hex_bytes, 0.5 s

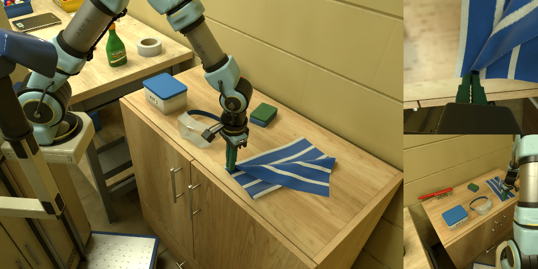R 79 679 656, -1 100 1, 46 1 -89, 2. Camera 688, 0 65 76, 100 1 0

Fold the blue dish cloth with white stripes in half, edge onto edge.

7FB7EB8B17F58147FFCCC
